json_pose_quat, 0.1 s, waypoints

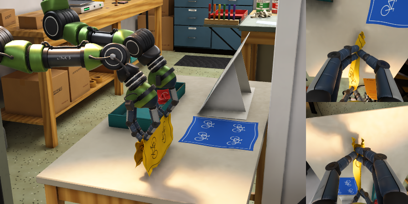R 606 -92 129, 2 0 -100, -100 0 -2, 0, tips 0 -8 146, 12 5 147, -12 4 147. L 605 92 129, 2 0 -100, 100 0 2, 0, tips 0 9 145, 12 -3 146, -12 -3 147. Base. Camera 1006 -1127 621, -32 89 -34, 94 33 -1
{"right": {"position": [0.606, -0.092, 0.129], "rotation": [0.008, -0.709, 0.706, -0.009], "gripper": 0.000, "thumb": [0.000, -0.008, 0.146], "index": [0.012, 0.005, 0.147], "middle": [-0.012, 0.004, 0.147]}, "left": {"position": [0.605, 0.092, 0.129], "rotation": [0.009, 0.706, 0.708, 0.008], "gripper": 0.000, "thumb": [0.000, 0.009, 0.145], "index": [0.012, -0.003, 0.146], "middle": [-0.012, -0.003, 0.147]}, "base": [0.000, 0.000, 0.000]}

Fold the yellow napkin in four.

{"right": {"position": [0.558, -0.092, 0.110], "rotation": [0.031, -0.708, 0.705, -0.033], "thumb": [0.000, 0.001, 0.142], "index": [0.012, -0.002, 0.144], "middle": [-0.012, -0.004, 0.144]}, "left": {"position": [0.559, 0.092, 0.110], "rotation": [0.033, 0.706, 0.707, 0.033], "thumb": [0.000, 0.003, 0.143], "index": [0.012, 0.001, 0.145], "middle": [-0.012, 0.004, 0.144]}}
